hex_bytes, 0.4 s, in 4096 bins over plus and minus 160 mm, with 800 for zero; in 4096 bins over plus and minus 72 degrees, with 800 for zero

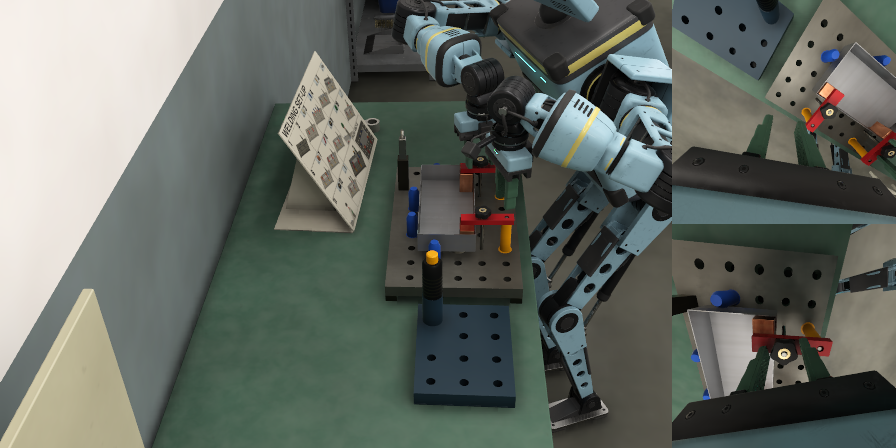R 254 1025 1623, 1 100 -1, 98 -1 19, 43. L 259 928 1332, -1 100 0, -23 0 97, 31. Base. Camera 1165, -4 59 81, 100 7 0

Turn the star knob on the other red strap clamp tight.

80180E8017F980E2E89D0800800800800800800B6C800800800
